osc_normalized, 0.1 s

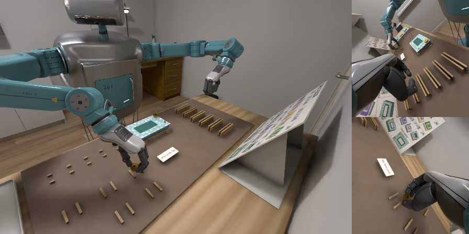R 622 -192 860, 0 0 -100, 91 41 0, 17, tips 16 30 124, 24 62 125, 6 62 125. L 572 257 942, 0 0 -100, -1 100 0, 2, tips 18 -35 106, 18 -59 108, 6 -44 74. Base. Camera 932 -350 1230, -59 62 -52, 71 70 4

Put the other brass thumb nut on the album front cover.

[-0.064, 0.119, 0.025, 0.000, 0.000, 0.086, 0.95, 0.000, 0.000, 0.000, 0.000, 0.000, 0.000, 0.000, 0.000, 0.000, 0.000, 0.000, 0.000, 0.000, 0.000, 0.000, 0.96, 0.000, 0.000, 0.000, 0.000, 0.000, 0.000, 0.000, 0.000, 0.000, 0.000, 0.000, 0.000]
